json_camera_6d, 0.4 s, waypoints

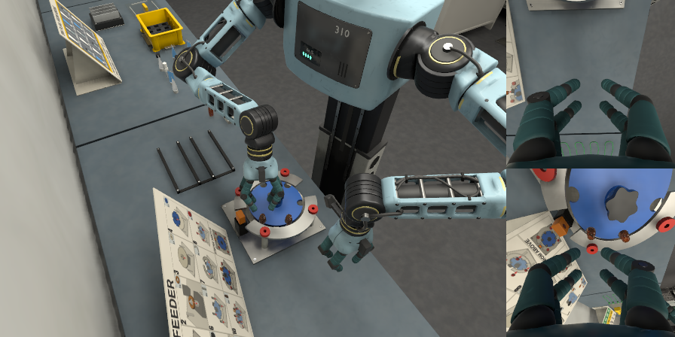R 23 86 898, 5 87 49, 100 -7 3, 27, tips 18 -22 131, 19 22 131, -19 22 131, -19 -21 131. L 200 195 782, 3 65 76, 90 -34 26, 28, tips 19 22 131, 19 -22 132, -19 -22 131, -19 22 131. Base. Camera 1753, -2 -65 -76
{"right": {"position": [0.023, 0.086, 0.898], "rotation": [-0.057, -0.487, 0.871, 0.997, -0.070, 0.026], "gripper": 0.027, "thumb": [0.018, -0.022, 0.131], "index": [0.019, 0.022, 0.131], "middle": [-0.019, 0.022, 0.131], "ring": [-0.019, -0.021, 0.131]}, "left": {"position": [0.200, 0.195, 0.782], "rotation": [-0.432, -0.680, 0.593, 0.902, -0.344, 0.262], "gripper": 0.028, "thumb": [0.019, 0.022, 0.131], "index": [0.019, -0.022, 0.132], "middle": [-0.019, -0.022, 0.131], "ring": [-0.019, 0.022, 0.131]}, "base": [0.000, 0.000, 0.000]}

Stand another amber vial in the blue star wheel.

{"right": {"position": [0.029, 0.081, 0.899], "rotation": [-0.059, -0.484, 0.873, 0.997, -0.066, 0.031], "gripper": 0.027, "thumb": [0.018, -0.022, 0.132], "index": [0.019, 0.022, 0.131], "middle": [-0.019, 0.022, 0.131], "ring": [-0.019, -0.021, 0.131]}, "left": {"position": [0.206, 0.190, 0.782], "rotation": [-0.432, -0.679, 0.594, 0.902, -0.339, 0.268], "gripper": 0.028, "thumb": [0.019, 0.022, 0.131], "index": [0.019, -0.023, 0.132], "middle": [-0.019, -0.021, 0.131], "ring": [-0.019, 0.021, 0.131]}, "base": [-0.062, 0.040, -0.173]}
